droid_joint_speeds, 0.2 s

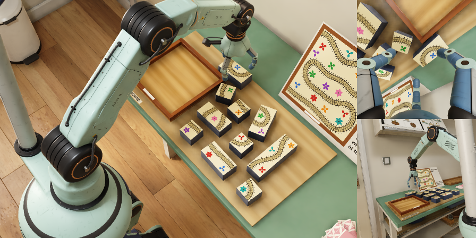R joints -3 38 78 -1 56 -14, 573 35 129, -1 0 -100, 95 31 -1, 96, tips 0 -56 147, 48 28 146, -48 28 146. Torso joints 265. Base. Camera -105 -651 1345, 28 45 -85, 78 -62 -7

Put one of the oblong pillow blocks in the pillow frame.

[-0.07, 0.38, -0.51, 0.03, 0.13, 0.58, 0.32, 0.000, 0.000, 0.000, 0.000, 0.000, 0.000, 0.000, 0.000, 0.000, 0.000, 0.000, 0.000, 0.00]
